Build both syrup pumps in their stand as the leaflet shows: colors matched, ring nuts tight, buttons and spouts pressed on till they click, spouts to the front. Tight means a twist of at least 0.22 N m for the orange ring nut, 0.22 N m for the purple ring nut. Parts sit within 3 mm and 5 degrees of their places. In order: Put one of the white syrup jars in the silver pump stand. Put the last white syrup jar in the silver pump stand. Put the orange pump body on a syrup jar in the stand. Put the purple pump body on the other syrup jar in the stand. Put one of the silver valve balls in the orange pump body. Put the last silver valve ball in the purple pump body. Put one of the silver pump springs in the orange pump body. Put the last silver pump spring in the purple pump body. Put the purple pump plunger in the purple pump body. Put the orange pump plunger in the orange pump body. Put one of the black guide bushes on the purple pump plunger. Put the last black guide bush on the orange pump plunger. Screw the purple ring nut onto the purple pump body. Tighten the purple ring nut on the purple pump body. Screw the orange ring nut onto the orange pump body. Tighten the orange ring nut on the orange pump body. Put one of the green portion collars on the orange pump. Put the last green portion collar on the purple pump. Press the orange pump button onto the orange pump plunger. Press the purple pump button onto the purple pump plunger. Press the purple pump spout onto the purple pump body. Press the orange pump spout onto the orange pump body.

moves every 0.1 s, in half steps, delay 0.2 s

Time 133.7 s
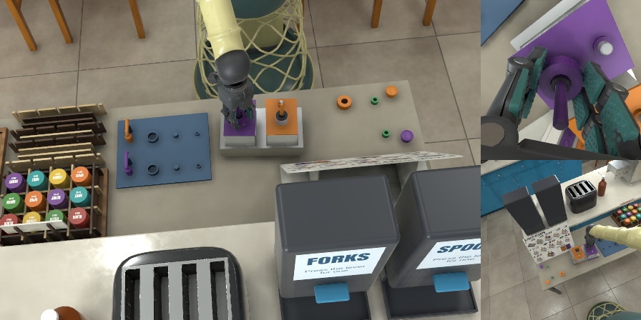C563 R482838455500600500580500560040e453707547

R502502502500502500500
hold
R504502502500502500515
R504502502500502500514
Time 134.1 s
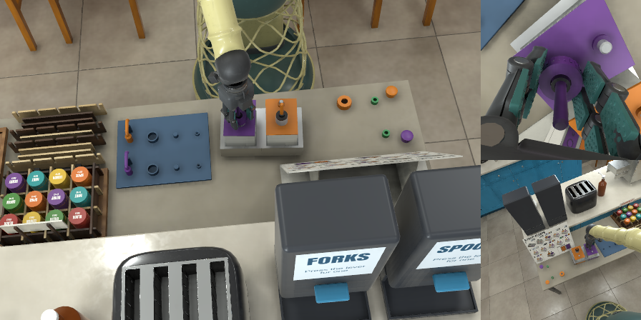C563 R482838455500600500581500559040e454707547

R502500502
hold
hold
hold
R500454500
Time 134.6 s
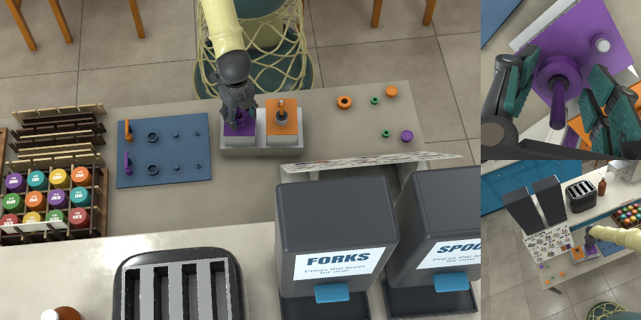C563 R482838455500600500582500558055e455707547

R502410502500498500500
R516396510500486500500e484472546
R534414516500470502500e478480534
R562452522500444502500e476490512
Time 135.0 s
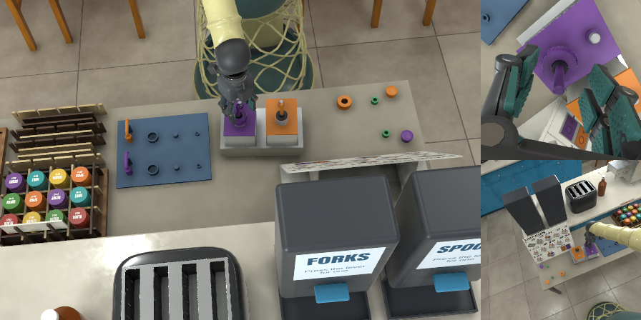C563 R484823456501600500579500561055e453703555

R586484531502420500500
R594498535500412500500
R594500535500414500500e484510476
R596502537500412500500e484514468
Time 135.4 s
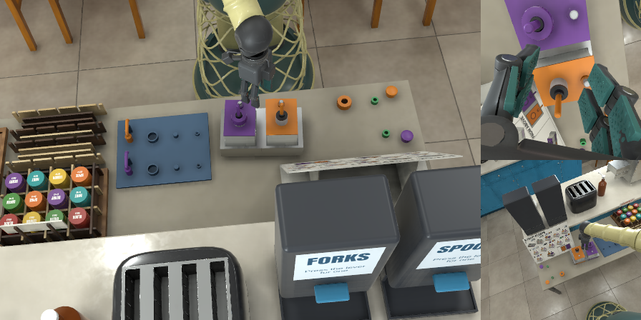C563 R500817462500600500537501593055e449702555

R598508537500412500500e490518462
R594526535500416500500e500526454
R586546533502422500500
R576564530502430498500
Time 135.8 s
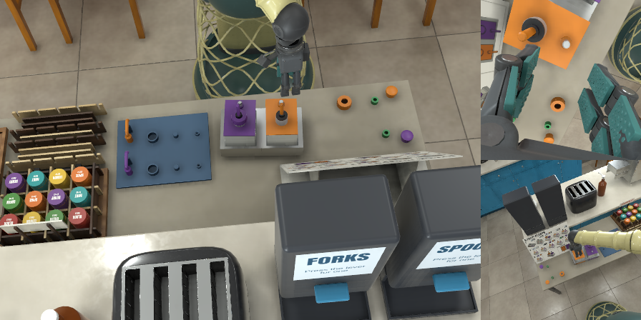C563 R521819470499600499471501596055e448705548

R572572526500434498500
R570576528500436500500e526546442
R570576528500438500500
R570576526500438498500
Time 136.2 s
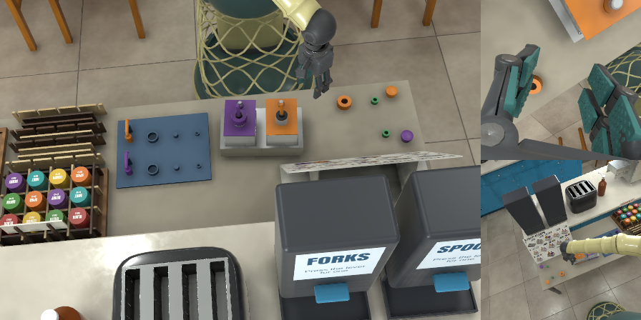C563 R538834476499600500427500568055e453714536

R570576528500436498500
R566574528500438500500e538556448
R562568524500444500500e536556452
R550554518500456498500
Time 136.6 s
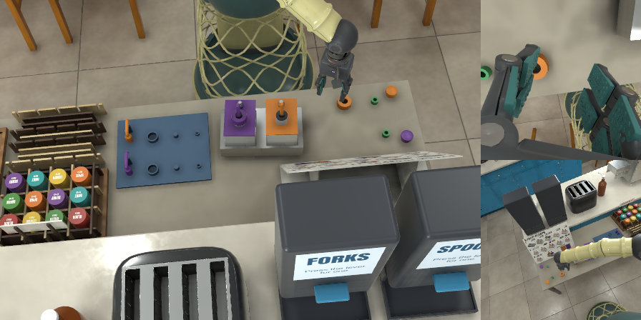C563 R553851482499600500404499526055e462726524

R534538514500468498500
R516518508500482498500
R504504502
hold
